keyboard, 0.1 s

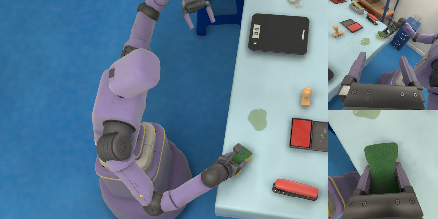R 9 1804 652, 47 68 56, 77 0 -64, 47. L -81 1548 1054, 31 31 -90, -91 -17 -37, 68. Camera 2567, -12 90 43, 99 13 0

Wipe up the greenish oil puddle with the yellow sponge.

R> d3 r10 w3 x2
